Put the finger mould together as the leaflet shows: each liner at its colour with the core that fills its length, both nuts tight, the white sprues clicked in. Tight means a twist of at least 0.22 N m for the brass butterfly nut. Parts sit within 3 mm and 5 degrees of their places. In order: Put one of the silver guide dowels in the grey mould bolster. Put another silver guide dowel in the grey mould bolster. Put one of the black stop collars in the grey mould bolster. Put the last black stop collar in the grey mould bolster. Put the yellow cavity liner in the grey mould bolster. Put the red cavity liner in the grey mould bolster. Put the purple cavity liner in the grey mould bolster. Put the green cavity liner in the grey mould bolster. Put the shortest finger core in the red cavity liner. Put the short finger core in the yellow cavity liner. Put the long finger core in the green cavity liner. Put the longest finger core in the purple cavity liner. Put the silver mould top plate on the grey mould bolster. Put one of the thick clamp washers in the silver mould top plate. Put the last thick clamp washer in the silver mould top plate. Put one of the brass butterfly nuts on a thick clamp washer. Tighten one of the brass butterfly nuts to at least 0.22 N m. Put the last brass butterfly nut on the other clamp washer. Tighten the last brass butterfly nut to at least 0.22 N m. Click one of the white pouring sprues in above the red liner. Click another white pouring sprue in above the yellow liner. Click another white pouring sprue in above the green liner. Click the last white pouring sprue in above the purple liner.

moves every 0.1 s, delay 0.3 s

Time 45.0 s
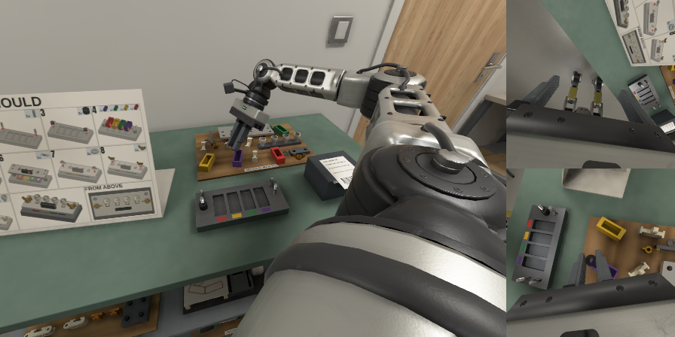C539 R484576368456583465436499577018e564529342 L415524277500600500558500581110e412483206 E447540

R521500476500482499500
R520501476499481500500
R521501476499481500500
R522500476500482500500
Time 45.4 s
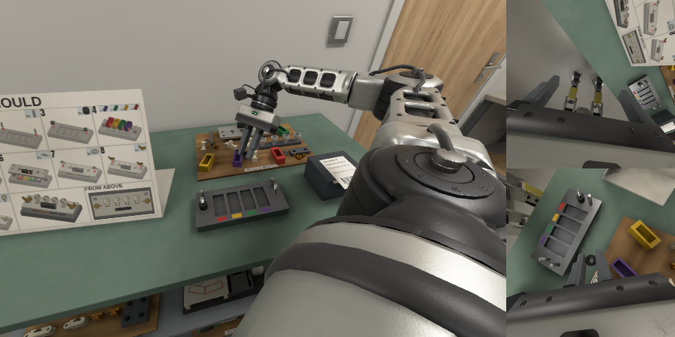C539 R495576356470583453415500553018e570529338 L415524277500600500558500581110e412483206 E447540

R523501475500483500500
R523503475500484500500e513504490 Le500500499
R521504476500487499500
R513504484499493500500
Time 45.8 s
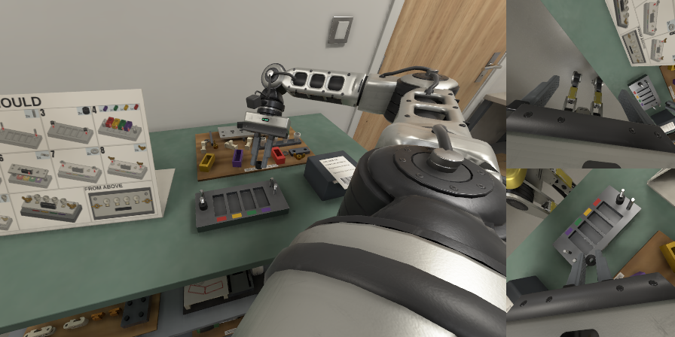C539 R505577345484583446404499527018e575529335 L415524277500600500558500581110e412483206 E447540

R507504493
R503502498
hold
hold
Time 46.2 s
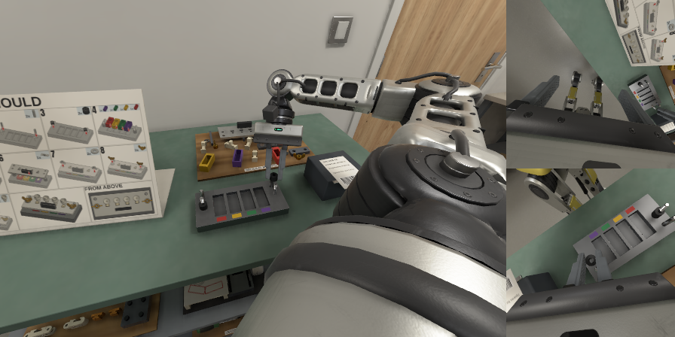C539 R512578337493583444401499512018e579530332 L415524277500600500558500581110e412483206 E447540

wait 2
R500501499
R500503498
R500504498
R500505499
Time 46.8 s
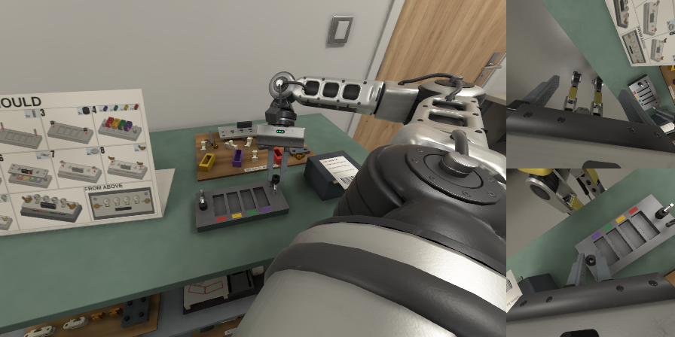C539 R513579336493582444401500512018e580530332 L415524277500600500558500581110e412483206 E447540

R501505499
R501505499
R501506499
R501506499500500499500
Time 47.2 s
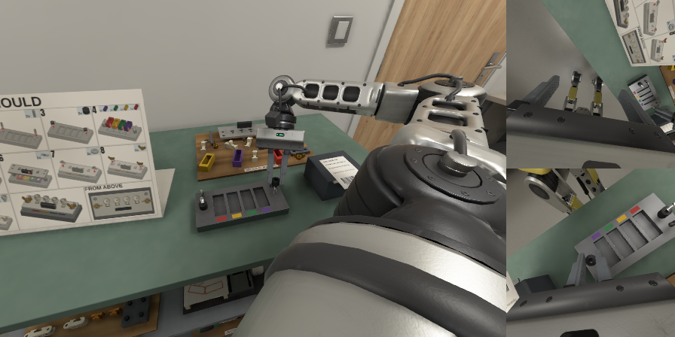C539 R513580336493582444401499512018e580530331 L415524277500600500558500581110e412483206 E447540

hold
R500500500500500500500
hold
hold
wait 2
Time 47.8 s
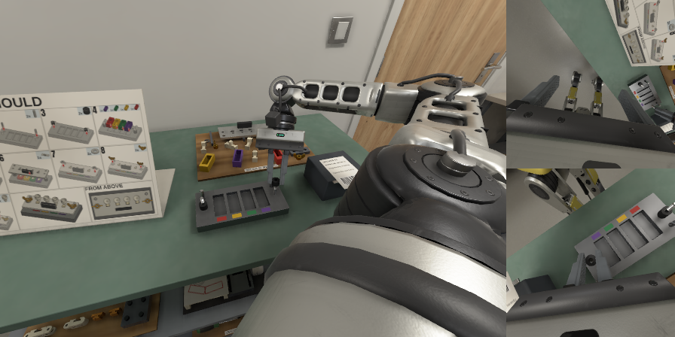C539 R513580336492582444401499513018e580530331 L415524277500600500558500581110e412483206 E447540

hold
R500500500501500499500
R500498500
R501497500
R501498499
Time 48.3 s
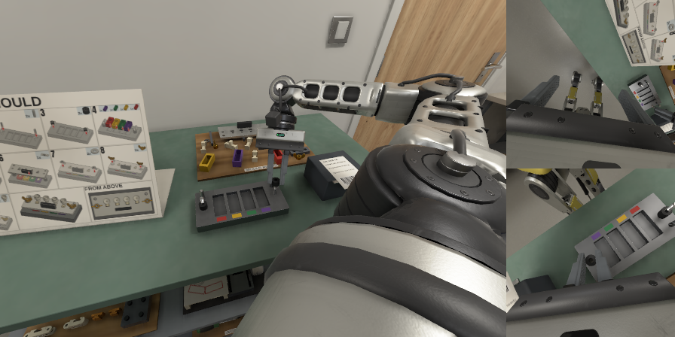C539 R513580336493583444401500513018e580530331 L415524277500600500558500581110e412483206 E447540

R501500499
R500503499500500499500
R500505500
R500505500
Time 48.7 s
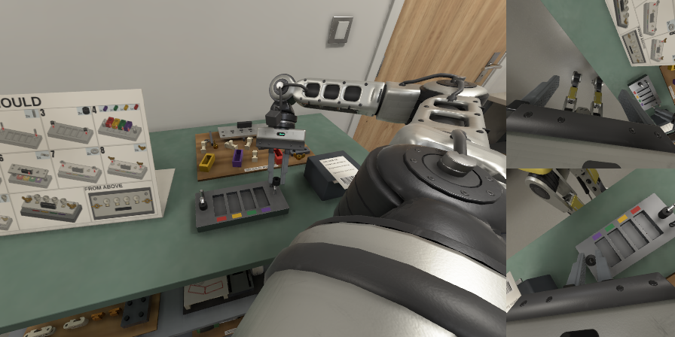C539 R513580335493583444401500512018e580530331 L415524277500600500558500581110e412483206 E447540

hold
hold
hold
R500505500
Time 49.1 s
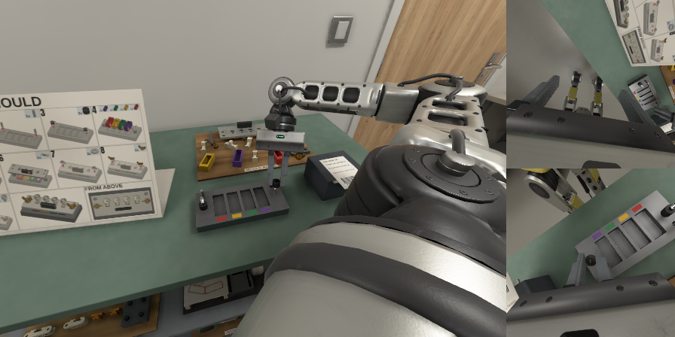C539 R513581335494583444401501512018e580530331 L415524277500600500558500581110e412483206 E447540

R500510501
R500514501
R501514500
R501516500501500500500
R501510500
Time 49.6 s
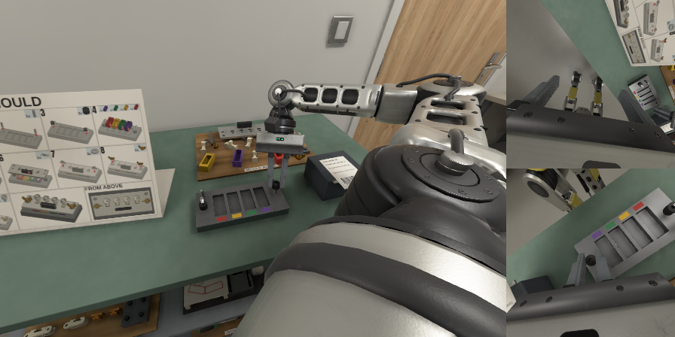C539 R513584336494583444401501512018e579530332 L415524277500600500558500581110e412483206 E447540

R501504500
hold
hold
R501500500500500500515
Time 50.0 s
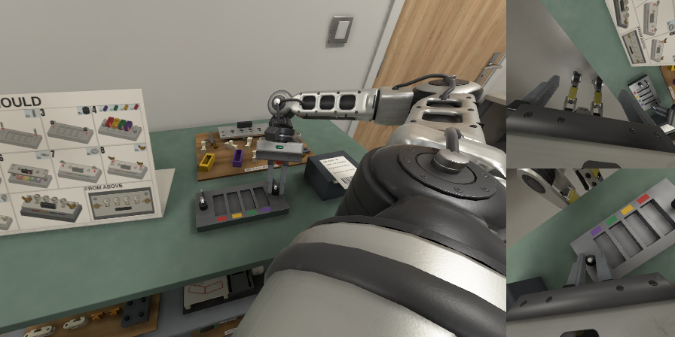C539 R514589335494583444401500512018e579530332 L415524277500600500558500581110e412483206 E447540

R501500500500500500509
hold
hold
hold
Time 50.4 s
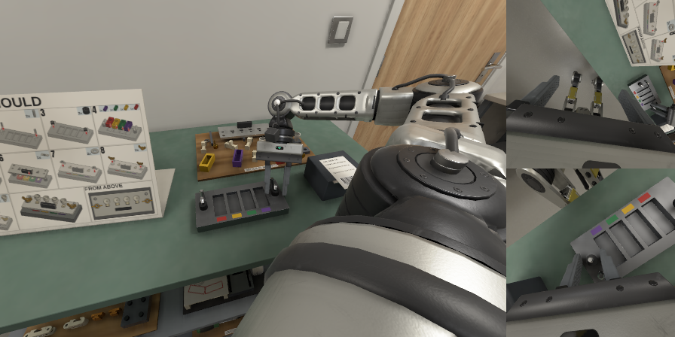C539 R514589335494583444401500512027e579530332 L415524277500600500558500581110e412483206 E447540

hold
R500492500
R500484500
R499479500
R497477501
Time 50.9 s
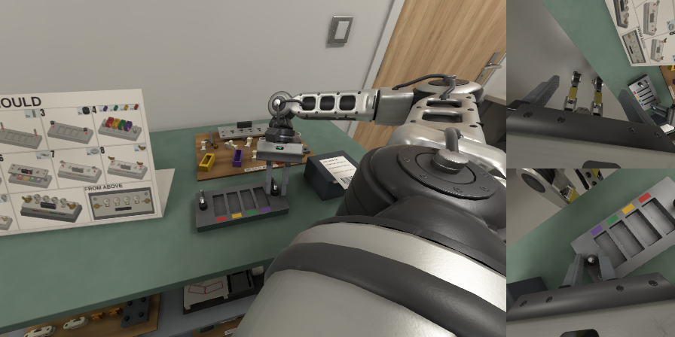C539 R514589335494583444401501512027e579530332 L415524277500600500558500581110e412483206 E447540

R489481507501500499500
R479488514504500499500
R471494521509500499500
R465497527513501498511
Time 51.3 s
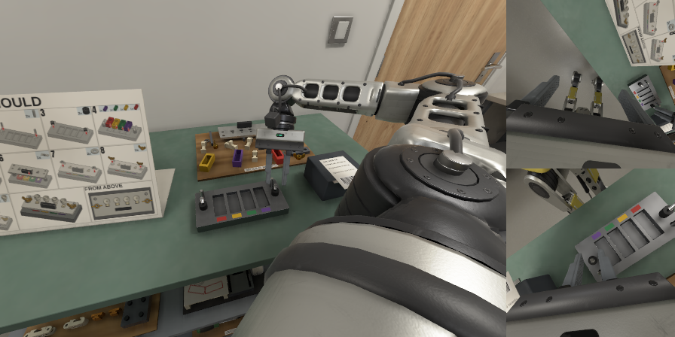C539 R513579336494583445401500512027e580530331 L415524277500600500558500581110e412483206 E447540

R460498529515501498500
R457500529516500498500
R456501530516500498500e458492517
R456501531516501498500e457490515
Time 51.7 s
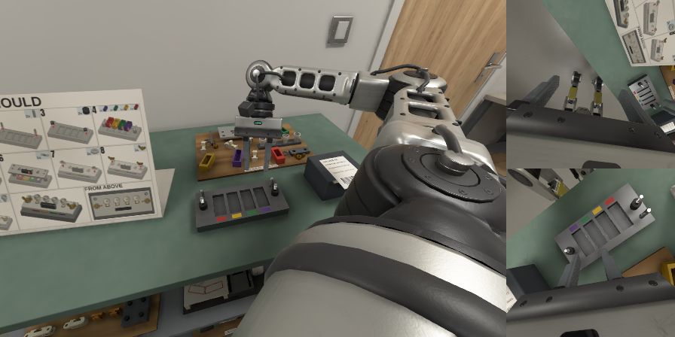C539 R499577346495591458401501513038e569528339 L415524277500600500558500581110e412483206 E447540

R457503531516501498500
R458507529515500498500
R463510525514500498500
R470513521511501499500
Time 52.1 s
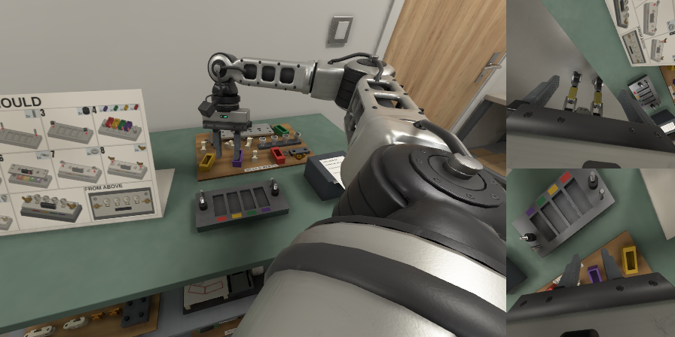C539 R479577359498598481401501514038e551525347 L415524277500600500558500581110e412483206 E447540

R480516516507500499500
R488517511504500500500
R494514506
R499508503
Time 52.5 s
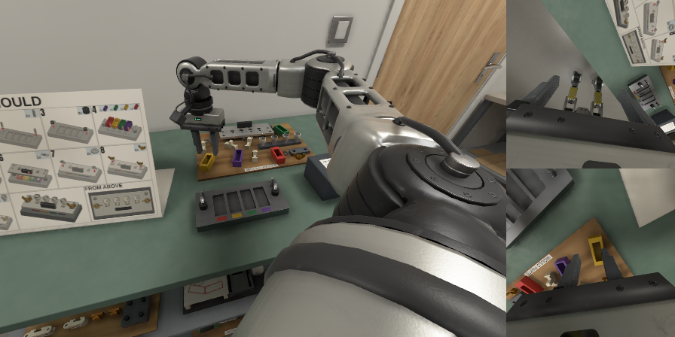C539 R464581369501600498401501515038e534524349 L415524277500600500558500581110e412483206 E447540

R501503501
hold
hold
hold
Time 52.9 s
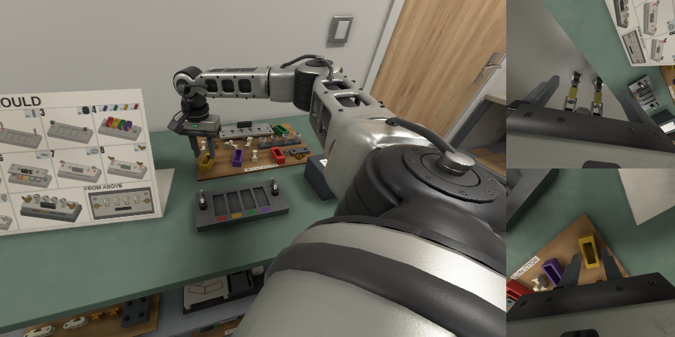C539 R462586371500600500401500514038e530526349 L415524277500600500558500581110e412483206 E447540

hold
R501503500
R502507501
R502510501
R501511501
R500508500500499500500
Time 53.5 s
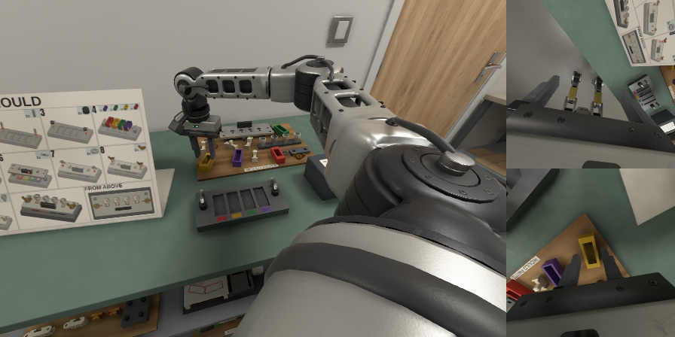C539 R462587371500600500401500514038e530527349 L415524277500600500558500581110e412483206 E447540

R500505500
hold
R500501500
R500500500500500500476
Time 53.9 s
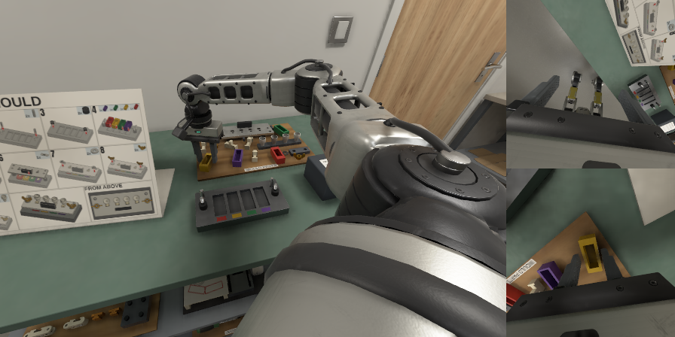C539 R462591371501600500401500514038e530528349 L415524277500600500558500581110e412483206 E447540

hold
hold
hold
hold
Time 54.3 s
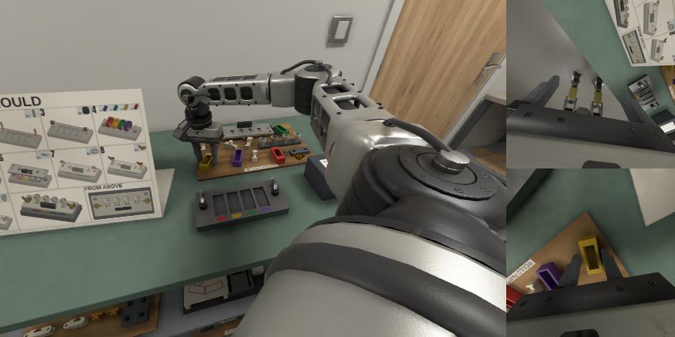C539 R463591371501600500401501514027e530528349 L415524277500600500558500581110e412483206 E447540

hold
R501493499
R502487497
R505485490500499500500
R509486483500498500500
R514489476500494500500
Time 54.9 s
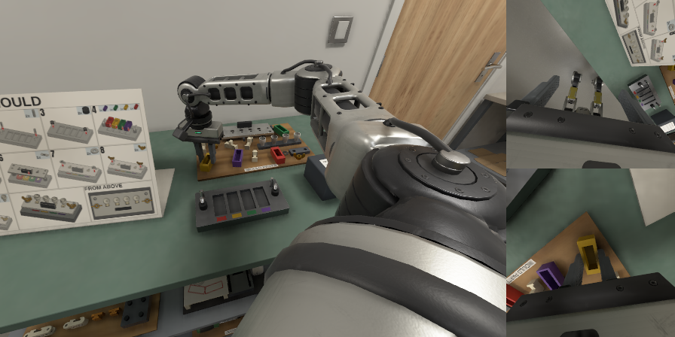C539 R463589371500600501401500514027e531527349 L415524277500600500558500581110e412483206 E447540

R519493469499490500500
R524495463499487500500e527497496
R527496458500486499500e531496494
R528499454500485499500
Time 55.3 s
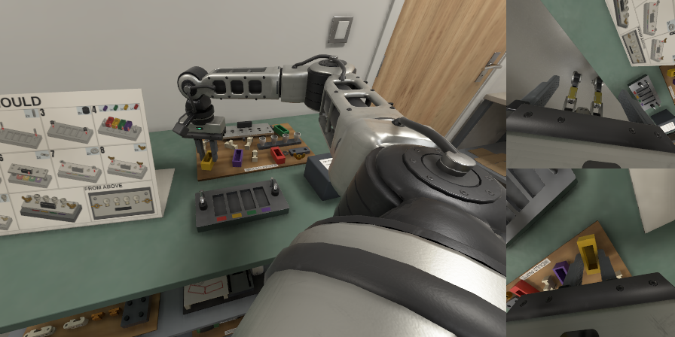C539 R468584362500600501400500507027e540526349 L415524277500600500558500581110e412483206 E447540

R527502453499486499500
R525502457499488500500
R521503463499490500500
R513505476
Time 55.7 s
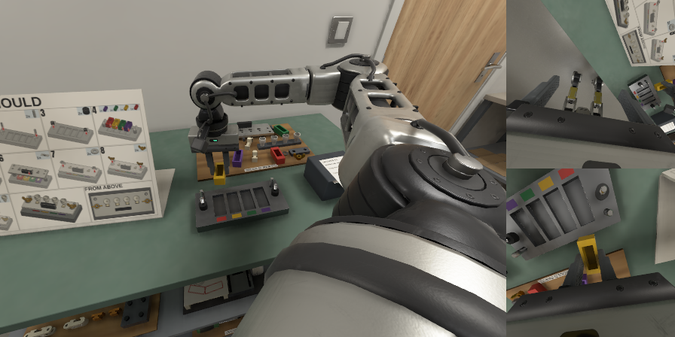C539 R478583346500600501401500488027e550526347 L415524277500600500558500581110e412483206 E447540

R505506489499498499500
hold
R500501499
hold
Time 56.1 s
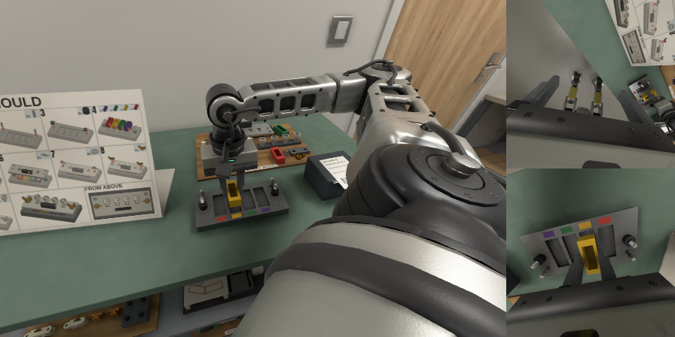C539 R487585331500600501403500474027e558527344 L415524277500600500558500581110e412483206 E447540

hold
hold
R499501501
R498503501
R498505501
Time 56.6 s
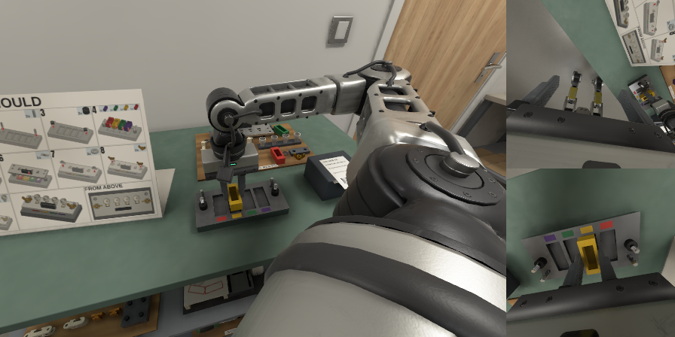C539 R488585330501600500404501473027e558527344 L415524277500600500558500581110e412483206 E447540

R499506501
R500506500
R500506500
R500505500
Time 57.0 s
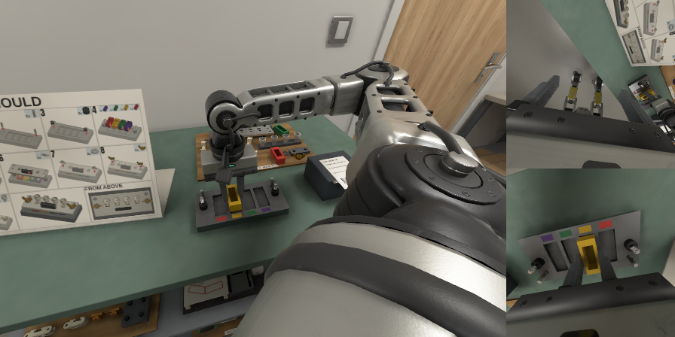C539 R487587330501600500404501473027e557528345 L415524277500600500558500581110e412483206 E447540

R500505500
R500504500
hold
hold
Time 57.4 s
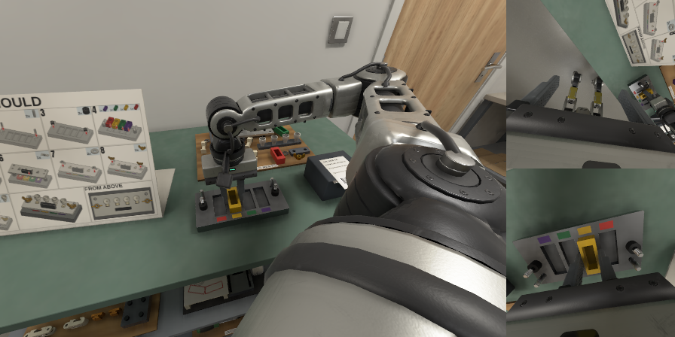C539 R487590330501600500404501473027e557528345 L415524277500600500558500581110e412483206 E447540

R500500500500500500514
R500500500500500500509
hold
hold
hold
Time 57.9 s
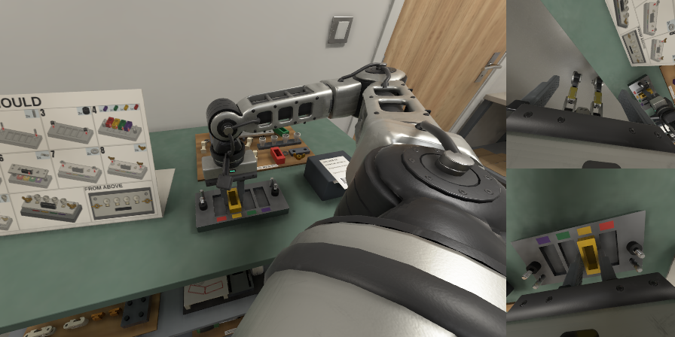C539 R487590330501600501404501473039e557528345 L415524277500600500558500581110e412483206 E447540

hold
R501492500
R502485501
R505483507500502500500
R508485514500505500500
R511490519500511500500
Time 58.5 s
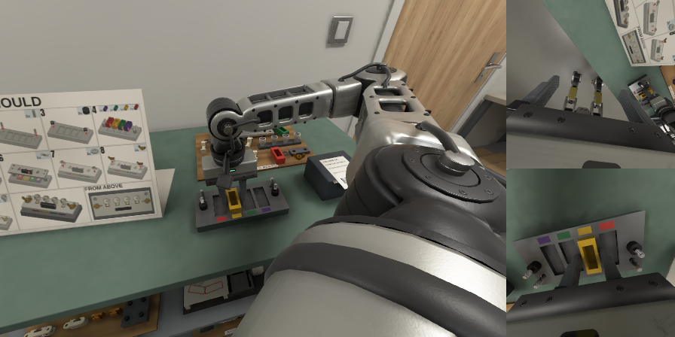C539 R487588330501600500404501473036e558528344 L415524277500600500558500581110e412483206 E447540

R512494520500516500540
R512497519500518500540
R512498518500519500526
R512499519500519500500
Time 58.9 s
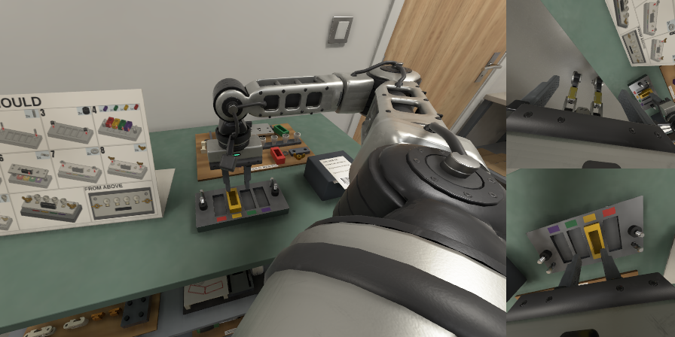C539 R490583336500600500402500482036e562527343 L415524277500600500558500581110e412483206 E447540

R513499520500518500500
R513499519500518500500
R512499518501519500500
R512500518501519500500
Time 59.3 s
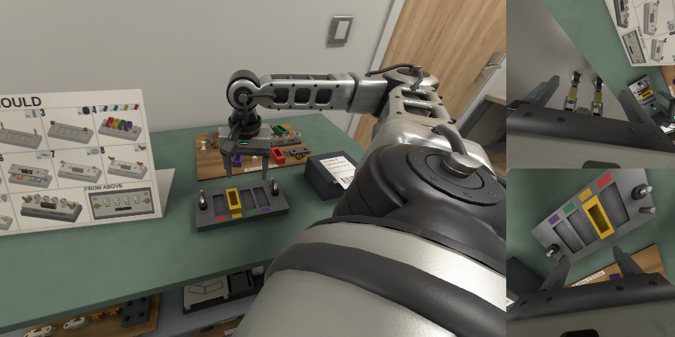C539 R496581346500600500401500514079e569528339 L415524277500600500558500581110e412483206 E447540

R512500518500518500500
R512499517500518500500
R511499517500518499500
R511500518500518499500
